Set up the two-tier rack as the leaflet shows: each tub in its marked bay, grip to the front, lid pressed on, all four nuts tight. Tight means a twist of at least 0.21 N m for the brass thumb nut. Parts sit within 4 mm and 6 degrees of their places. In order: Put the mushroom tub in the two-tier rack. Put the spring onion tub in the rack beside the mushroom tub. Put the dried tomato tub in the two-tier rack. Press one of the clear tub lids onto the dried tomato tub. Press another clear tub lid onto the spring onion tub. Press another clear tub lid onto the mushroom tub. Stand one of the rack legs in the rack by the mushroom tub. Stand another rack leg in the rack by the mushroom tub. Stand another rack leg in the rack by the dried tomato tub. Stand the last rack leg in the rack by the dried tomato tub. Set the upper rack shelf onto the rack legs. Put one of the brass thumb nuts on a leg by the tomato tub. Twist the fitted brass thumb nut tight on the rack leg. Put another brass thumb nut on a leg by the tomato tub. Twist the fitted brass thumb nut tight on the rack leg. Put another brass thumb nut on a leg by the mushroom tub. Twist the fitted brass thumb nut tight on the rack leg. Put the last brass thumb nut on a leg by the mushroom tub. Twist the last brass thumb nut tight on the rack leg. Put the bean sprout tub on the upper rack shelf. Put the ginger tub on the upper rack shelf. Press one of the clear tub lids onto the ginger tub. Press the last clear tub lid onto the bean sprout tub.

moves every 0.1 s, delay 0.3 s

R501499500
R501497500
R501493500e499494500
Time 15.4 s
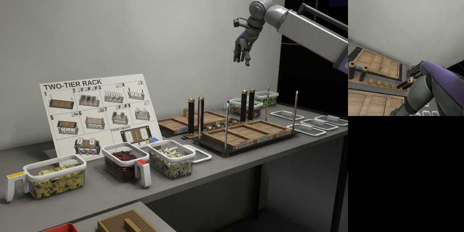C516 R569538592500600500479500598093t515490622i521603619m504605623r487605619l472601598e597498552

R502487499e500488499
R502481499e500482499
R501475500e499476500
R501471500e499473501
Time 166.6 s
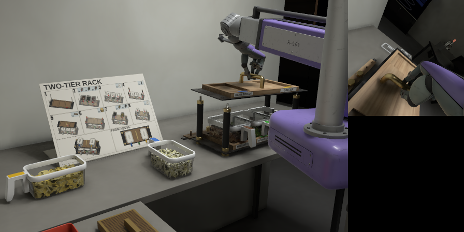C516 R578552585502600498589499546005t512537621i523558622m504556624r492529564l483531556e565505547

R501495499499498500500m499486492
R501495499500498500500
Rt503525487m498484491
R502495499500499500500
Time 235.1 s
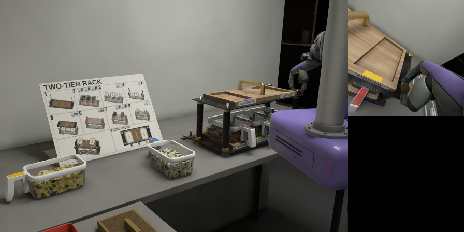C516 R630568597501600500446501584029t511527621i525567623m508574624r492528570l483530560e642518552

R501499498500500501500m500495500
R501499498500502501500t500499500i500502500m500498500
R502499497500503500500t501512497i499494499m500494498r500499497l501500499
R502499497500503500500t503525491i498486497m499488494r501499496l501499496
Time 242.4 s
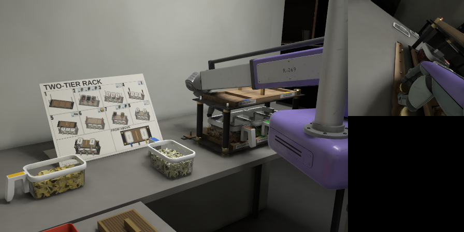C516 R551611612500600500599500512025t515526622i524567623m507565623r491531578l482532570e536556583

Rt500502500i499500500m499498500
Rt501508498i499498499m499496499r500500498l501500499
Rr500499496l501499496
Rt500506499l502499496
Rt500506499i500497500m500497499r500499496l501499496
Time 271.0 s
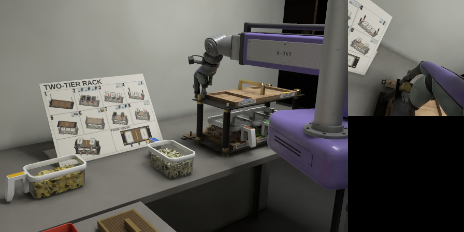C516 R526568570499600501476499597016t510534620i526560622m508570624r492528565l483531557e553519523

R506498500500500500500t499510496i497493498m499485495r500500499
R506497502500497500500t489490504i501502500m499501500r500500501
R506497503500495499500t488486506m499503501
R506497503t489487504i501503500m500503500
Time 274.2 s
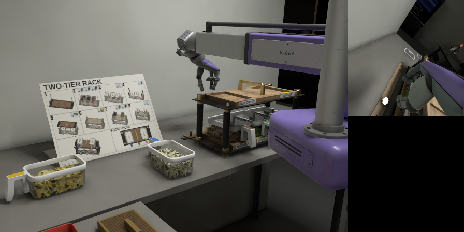C516 R538571609502600498589499546039t515520622i524574623m506575623r491532578l482532570e527521573

R506550493498516497500
R506549493501514501500
R505541493504510503500
R504530495506506504500
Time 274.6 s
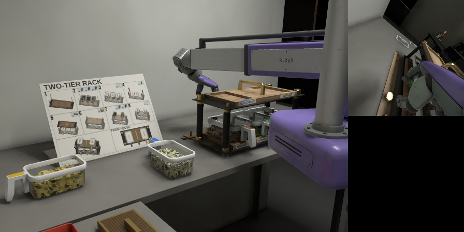C516 R539591607506600494597496522039t515520622i524574623m506575623r491532578l482532570e524539579

R503517496505502504500
R502507498
hold
hold
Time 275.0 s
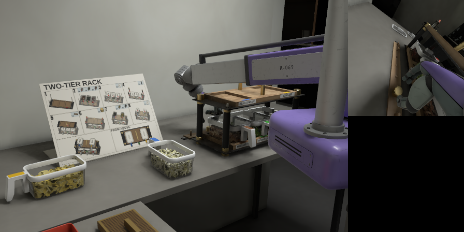C516 R540605605501600500599499512039t515520622i524574623m506575623r491532578l482532570e526550577

hold
R501505499
R501511499t500502500i500498500m500498500
R501514499t500505500i500495500m500495500
R501511499m500495500
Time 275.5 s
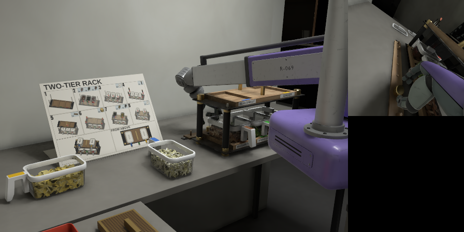C516 R540605605500600500599500512039t515520622i524574623m506575623r491532578l482532570e527550577

R501506500t500505500i500495500m500495500
Rt500504500i500495500m500495500
Rt500504500i500495500m500495500
R501499499t500504500i500495500m500495500
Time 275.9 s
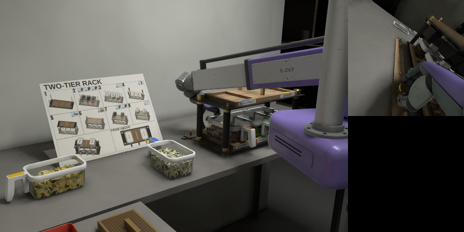C516 R540611605500600500599500512030t515525622i524570623m506570623r491532578l482532570e527555577

Rt500502500i500495500m500499500
R501499499t500504499i499498500m500498499
Rt501509497i499497499m500496498r500499497l501499498
Rt501511496i499496499m500494498r500499496l502499496
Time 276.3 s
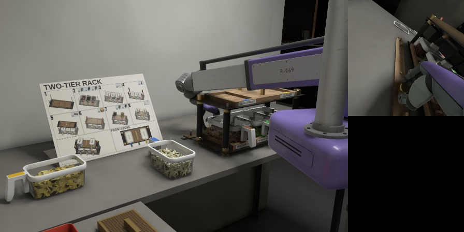C516 R540611605500600500599500512023t515528622i524566623m506566623r491532578l482532570e527555577

Rt501509497m500496498
Rt501509498i499494499m500494499r500499496l502499496
Rr500499496l501499496
Rr500499496
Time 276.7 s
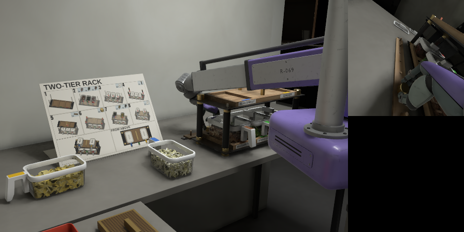C516 R540611605500600500599500512021t515529622i524565623m506566623r492531576l483532568e527556577

Rt501510497m500495498r500499496l501499496
R501493499t501511497r500499496l501500496
R501483499m500495498r500499496
R500471501497499498500r500499496l500500498
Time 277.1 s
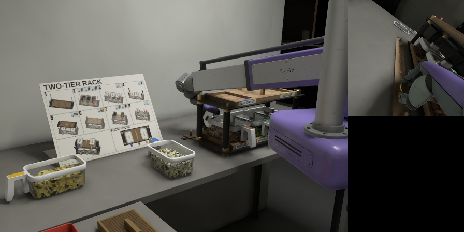C516 R540611605500600500599500512021t515528622i524565623m506565623r492530572l483530563e527555577

R498460504493496496500m499494498r500499496l500500498
R496452505493492496500t501513496i499494499r500500496
R496446506497488498500i499493499r500500496l500501499
R496444506501485501500l500501499
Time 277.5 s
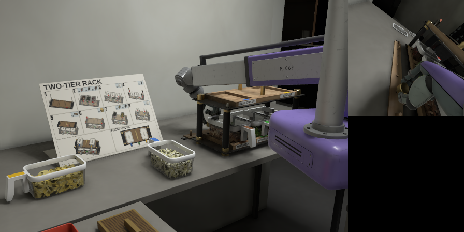C516 R540603605502600497599498513021t515528622i524565623m507565623r492529568l484530559e526550577

R497447506503483503500t500513496m500493497r500500497
R498454505502482503500
R499464503502481502500
R499472501501481501500
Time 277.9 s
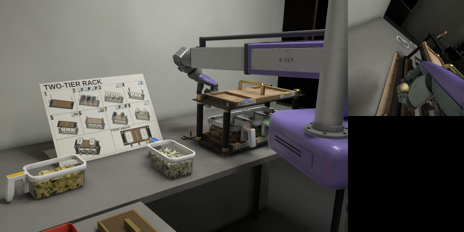C516 R538579608504600495594498534021t515529622i524564623m506565623r492528565l483531556e525528576

R500478499501481501500
R501482499501480501500
R501485497501480501500
R500487495500481500500
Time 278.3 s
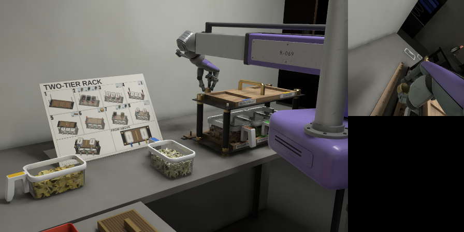C516 R537566609503600498581499559021t515529622i524564623m506565623r492528564l483531556e529517570

R500488493500481500500
R500489492501481501500
R500490491501481501500
R499492490500481501500
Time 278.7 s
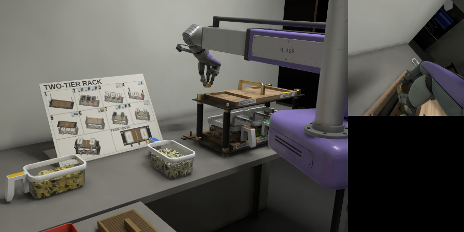C516 R537561608503600499561499579021t515529622i524564623m506565623r492528564l483531556e535512563

R499493490500481501500
R499493489500481501500
R499493488500481501500
R499494487500481500500
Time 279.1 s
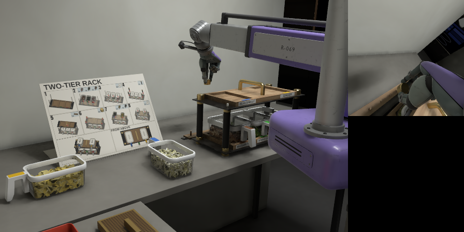C516 R536558605503600500540499592021t515529622i524564623m506565623r492528564l483531556e540510558

R498496486500481500500
R498497486500481501500
R499497486500481501500
R499497485500480501500
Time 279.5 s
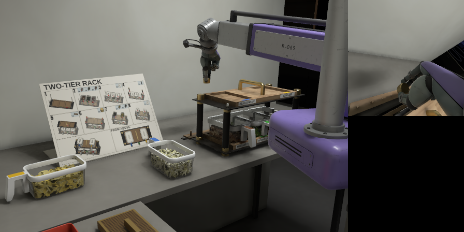C516 R534556599503600501510499600021t515529622i524564623m506565623r492528564l483531556e548508550

R498497484499481501500
R497498484499481501500
R498498485500481501500
R498498484500481501500
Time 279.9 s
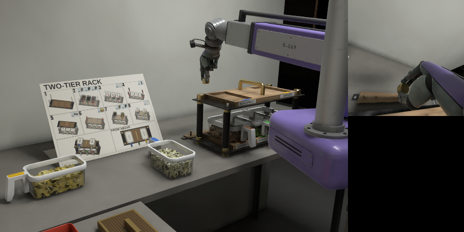C516 R533555593502600501481499598021t514529622i524564623m506565623r492528564l483531556e554508544

R498498484499481501500m500494498
R497499483499480500500
R498499483499480500500
R498499484499481501500
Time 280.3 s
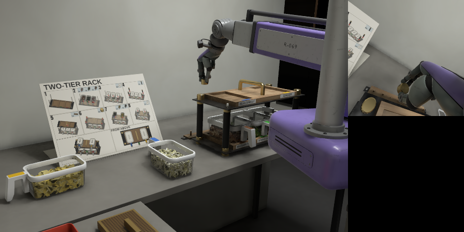C516 R531555587501600501455499589021t514529622i524564623m506565623r492528564l483531556e559508541

R498499484499481501500
R498499484499481501500
R497499484499481501500
R497499484499481500500
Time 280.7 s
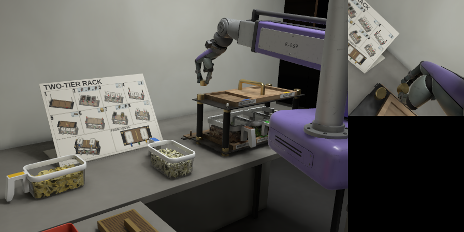C516 R530555580501600501432500573021t514529622i524564623m506565623r492528564l483531556e563508540

R498499483499481500500
R498499484499481501500
R498499484499480501500
R498499488499484500500
